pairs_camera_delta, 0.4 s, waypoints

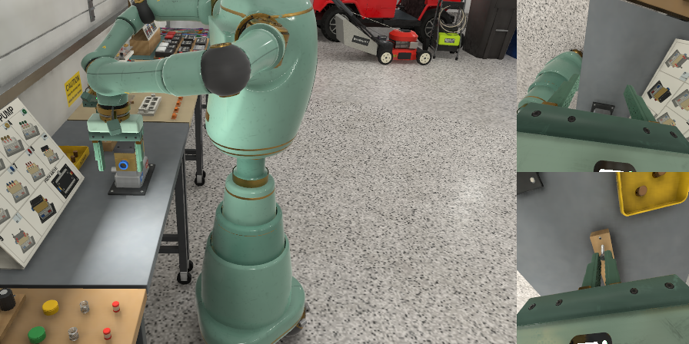R -539 -166 1533, -4 86 50, -100 -2 -5, 9. L -321 -16 1023, -4 87 49, -100 -2 -6, 77. Base. Camera 1567, 4 -87 -49

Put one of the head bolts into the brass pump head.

R: position x=+0 y=-3 z=-2 rotation rx=-0.9 ry=+0.1 rz=-0.2 grip=-9 | L: position x=+0 y=+0 z=+1 rotation rx=+0.0 ry=+0.0 rz=+0.1 | base forward=+0 left=+0 turn_left=-0.1
